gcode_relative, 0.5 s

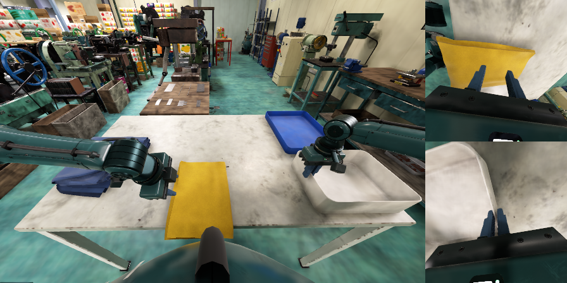R 442 -358 72, 0 0 -100, 0 100 0, 8. L 371 125 113, 34 -18 -93, 94 0 34, 44. Base. Head 0 40. Camera 114 0 505, 77 0 -64, 0 -100 0

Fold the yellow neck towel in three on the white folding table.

T1 G91 G1 X1.0 Y9.0 Z-0.9 A0.0 B0.0 C0.0 S0.4
